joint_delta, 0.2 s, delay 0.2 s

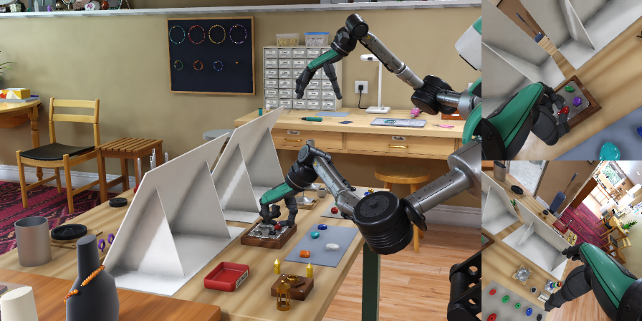R joints 88 55 -43 99 -113 100 -148, 539 -286 326, 0 0 -100, 100 0 0, 96, tips 15 -12 123, 21 106 124, 4 106 125, -13 107 122, -28 104 102. L joints 62 27 -62 96 31 -79 51, 572 43 31, 0 1 -100, -99 11 0, 3, tips 18 -33 107, 18 -57 108, 7 -45 62, -10 -43 56, -22 -42 51. Torso joints 254. Base. Camera 149 1463 583, 33 -91 -24, -94 -34 -3

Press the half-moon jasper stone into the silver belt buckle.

Rt500500500 L497501499500498503501497t499492495i501508495m500500500r500500500l501501500
